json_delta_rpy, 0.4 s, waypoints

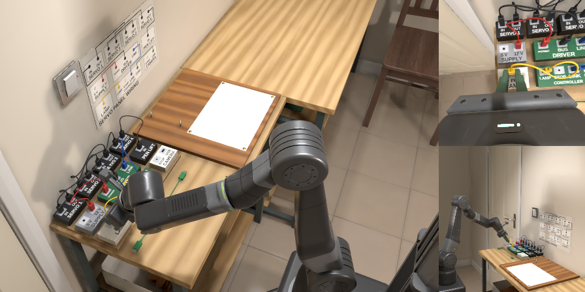R 622 120 75, 58 1 -81, 1 -100 -1, 14. Base. Camera 99 615 1045, 27 -63 -72, -91 -40 1

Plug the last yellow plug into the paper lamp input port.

{"arm": {"position": {"x": -0.2, "y": -0.7, "z": -7.8}, "rotation": {"roll": 0.0, "pitch": 0.3, "yaw": -0.2}, "grip": 0.00}}
